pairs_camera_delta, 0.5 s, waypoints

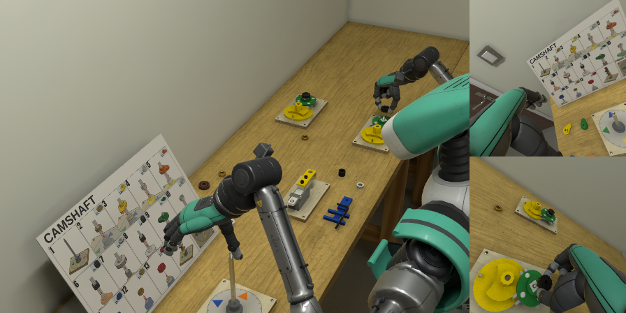R 467 -152 1879, 5 81 58, -70 -39 60, 12, tips 15 28 124, 15 64 125, 7 45 63, -10 43 56, -22 42 50. L -51 163 1089, 4 82 58, 95 15 -28, 96, tips 15 12 123, 21 -106 124, 4 -106 125, -13 -107 122, -28 -104 102. Base. Camera 1059, -4 -82 -57

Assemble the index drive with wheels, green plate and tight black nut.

R: position x=+0 y=+10 z=+5 rotation rx=+0.0 ry=+0.0 rz=-0.1 grip=-12 thumb thumb_x=+1 thumb_y=+15 thumb_z=-4 index index_x=+2 index_y=-14 index_z=-4 middle middle_x=+0 middle_y=+0 middle_z=+0 ring ring_x=+0 ring_y=+0 ring_z=+0 little little_x=+1 little_y=-1 little_z=+1 | L: position x=+0 y=+0 z=+0 | base forward=+0 left=+0 turn_left=+0.0
